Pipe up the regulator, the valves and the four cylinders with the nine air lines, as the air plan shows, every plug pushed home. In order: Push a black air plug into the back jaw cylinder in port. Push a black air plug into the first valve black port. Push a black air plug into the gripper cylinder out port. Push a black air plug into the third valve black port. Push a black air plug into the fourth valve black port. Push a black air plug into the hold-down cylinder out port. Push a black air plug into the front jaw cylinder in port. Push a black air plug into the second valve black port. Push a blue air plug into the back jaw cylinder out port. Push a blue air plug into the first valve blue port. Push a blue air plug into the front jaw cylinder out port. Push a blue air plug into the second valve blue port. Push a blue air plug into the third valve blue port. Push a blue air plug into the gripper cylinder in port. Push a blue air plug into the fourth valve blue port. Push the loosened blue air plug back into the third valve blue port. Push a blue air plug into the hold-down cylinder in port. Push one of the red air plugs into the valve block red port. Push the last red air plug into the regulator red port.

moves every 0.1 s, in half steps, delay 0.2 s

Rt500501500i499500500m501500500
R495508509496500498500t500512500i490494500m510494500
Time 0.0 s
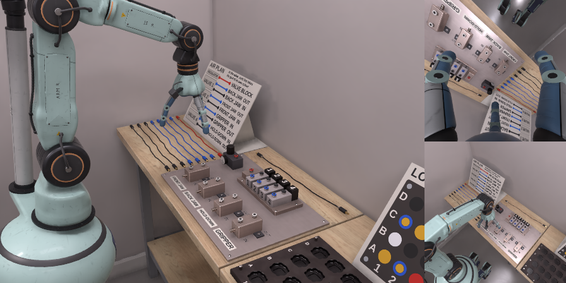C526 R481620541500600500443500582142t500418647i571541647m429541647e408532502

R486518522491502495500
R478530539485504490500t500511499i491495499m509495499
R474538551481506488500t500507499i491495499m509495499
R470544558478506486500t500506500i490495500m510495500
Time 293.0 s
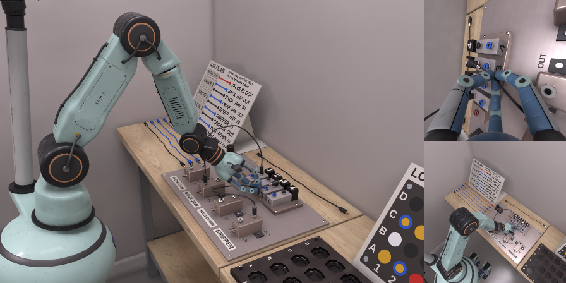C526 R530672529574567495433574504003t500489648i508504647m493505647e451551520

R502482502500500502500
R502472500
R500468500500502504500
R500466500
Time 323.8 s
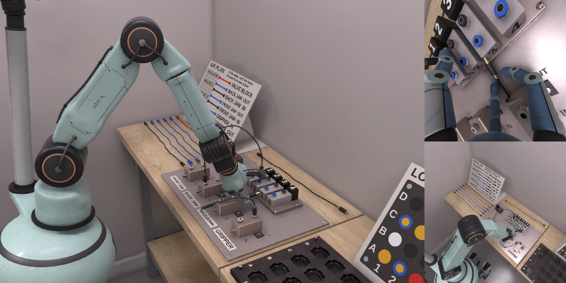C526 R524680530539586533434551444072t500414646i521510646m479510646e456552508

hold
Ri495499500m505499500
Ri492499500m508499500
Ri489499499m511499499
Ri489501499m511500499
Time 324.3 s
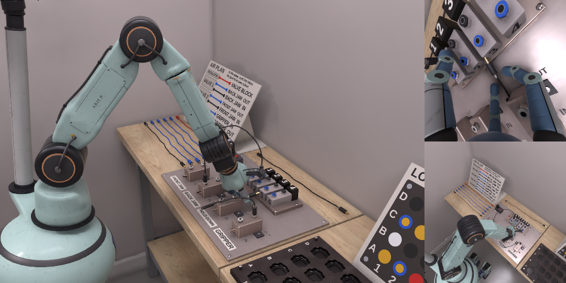C526 R523680530538586533434551444071t500414646i520509648m480510648e456551508

Ri494504500m507503500
Ri501506501m499504501
R500500500500504500500
R502500500500508500500
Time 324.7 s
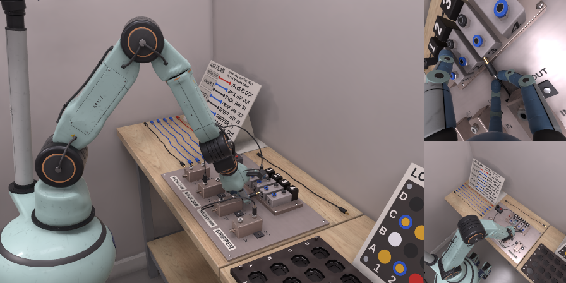C526 R524681530538586533434551444058t500414646i510508647m490508647e456552508

R504498502500512500500
R504496502500514500500
R506496503500516500500i509499501m491499501
R506496503500516500500i514496500m493499500
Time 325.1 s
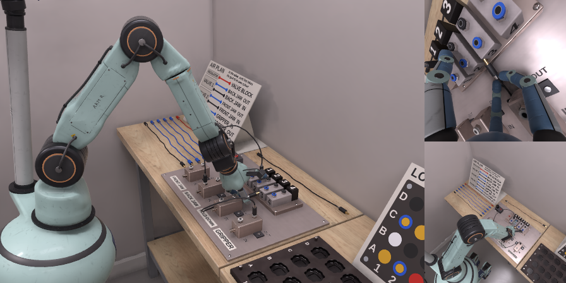C526 R524680530541586530430551450063t500414646i512512647m488511647e455551509

R506498503500516498500i515494500m495499500
R506498503500516498500i505499500
R508500503500516500500i497502500
R510500503500516500500i493504499m500500499
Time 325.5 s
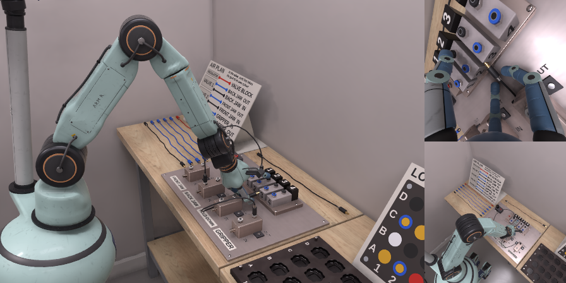C526 R526680531544586526426551457072t500414646i525507647m482510648e454551511

R510500503500516500500
R508500503500516500500
R506502503500514500500
R504504502500510500500i499500500
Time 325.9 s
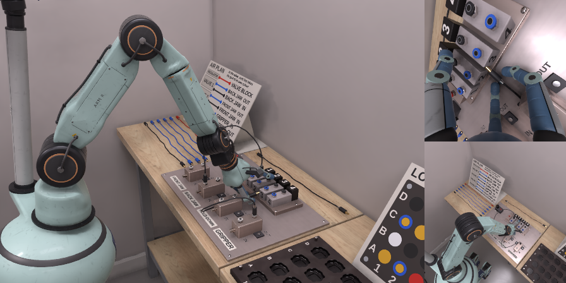C526 R528680531547586520420551468070t500414646i519511647m482510647e454551512

R502506500
R500506500500502500500
Rm500501500
Ri500502501m500502501
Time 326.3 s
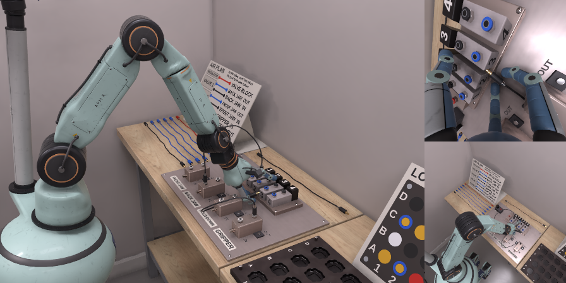C526 R528680531548586518419551471069t500414646i518510646m482510646e455552513

Ri500504501m499503501
Ri500505502m499505501
Ri500506502m498505502
Ri500507502m498506502
Ri500507502m497506502
hold
Ri493496500m506495501
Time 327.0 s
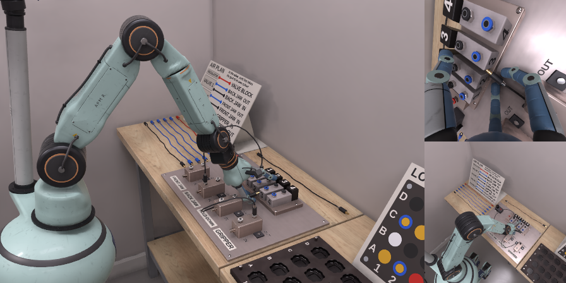C526 R529680531548586517419551472069t500414646i518510647m482511647e455552513

Ri493496501
Ri494497501
Ri500500502m501500501
Ri503501502m498501502
Ri505501503m496501503
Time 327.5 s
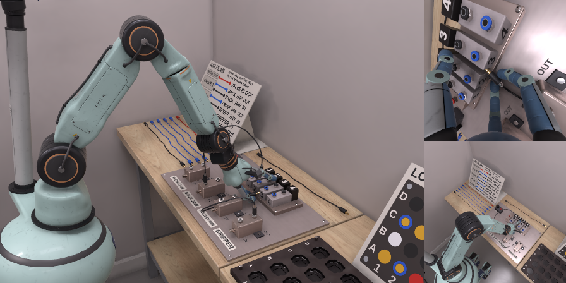C526 R528681531548586517419551472059t500414646i511506648m488506648e455552513

Rm495501503
hold
hold
hold
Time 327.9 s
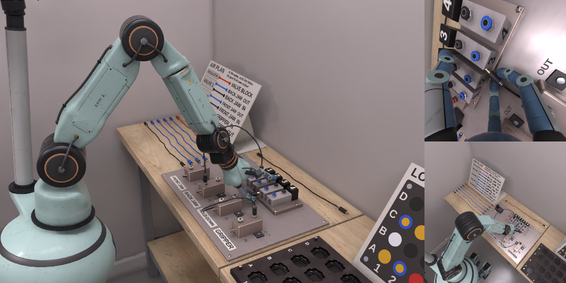C526 R528680531548586517419551472060t500414646i513505649m486505649e455552513

hold
R502502502
R502498502
R502496502
R500496500i500501501m500501501
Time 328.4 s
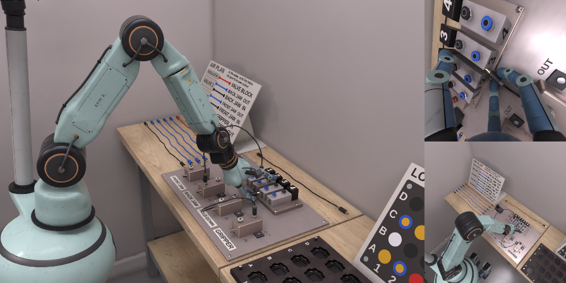C526 R528680532548586517419551472062t500414646i514505650m485505650e455552513

R500496500500500498500i498499500m501499500
R500494500502500496500
R500494500501500494500
R498494498501500494500i498498500
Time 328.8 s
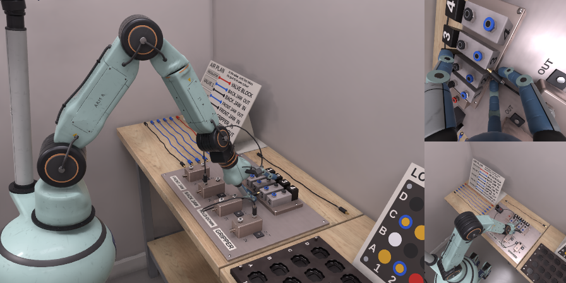C526 R528679532549585518419552472063t500414646i515506651m484506651e454551513

R498494500501500494500i497498500
R498494500502500496500i496498500
R498494500502500496500i496497499
R496494498501500494500i495497499
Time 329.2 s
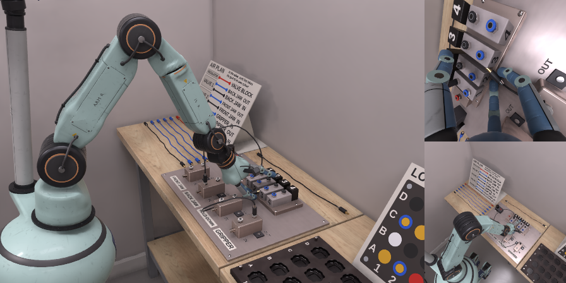C526 R528678532553583519422556473062t500414646i513505651m484505651e453550513

R496498498502500496500
Ri497498500
Ri497498500
Ri496498499
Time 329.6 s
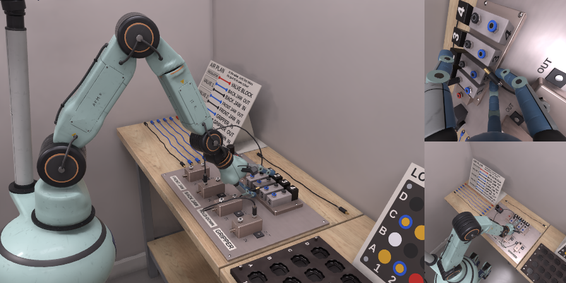C526 R528677531555581519423558473059t500414646i510503651m484505651e452550513

Ri496497499
Ri496497499
Ri497498499
hold
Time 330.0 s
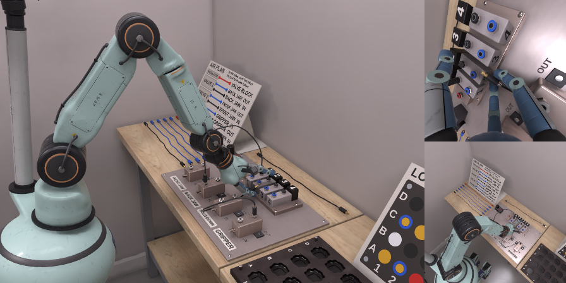C526 R528677531555581519423558473056t500414646i506500651m484505651e452550513

hold
hold
hold
hold
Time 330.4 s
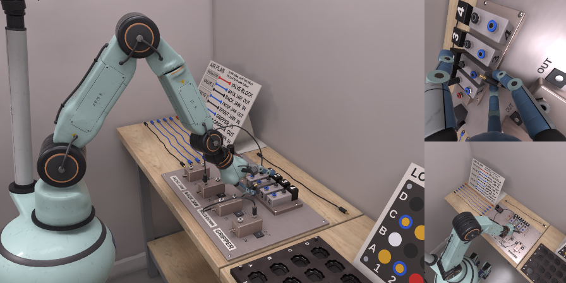C526 R528677531555581519423558473055t500414646i505499650m484505651e452550513

R500496498502500498500
R498490496502498496500
R496486496501498494500
R493484495503498494500
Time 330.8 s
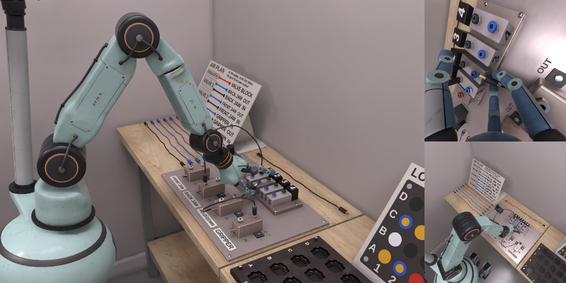C526 R528676531556580520424560473055t500414646i505499650m484505651e452549512

R493482495503496492500
R491482495503496492500
R491482495503496492500
R495482494503496494500
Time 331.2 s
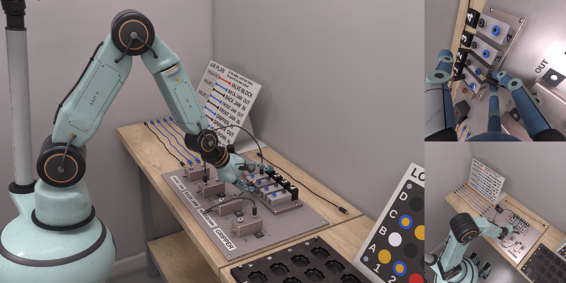C526 R526672530560576524429565473055t500414646i505499650m484505651e449547511

R497484492503496494500
R497482492503496494500
R497482490501496494500
R497484488501496494500
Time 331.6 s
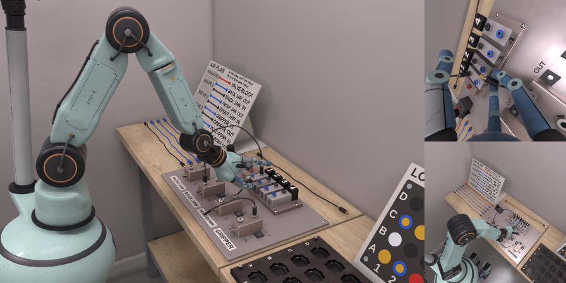C526 R525668529563573527433568472055t500414646i505499650m484505651e446545509

R497486488503496492500
R496488486505496491500
R494490483503498494500
R496494482504498496500m502499500
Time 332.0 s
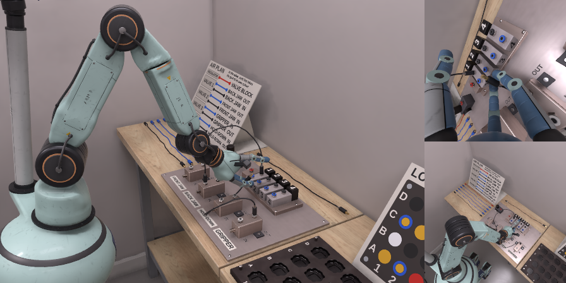C526 R524665526566568531438573472055t500414646i505499650m484505651e445544507

R496496482503498494500i499500500m503498500
R496500482501498494500m504497500
R495508489502498496500m504497500
R496516496i497498499
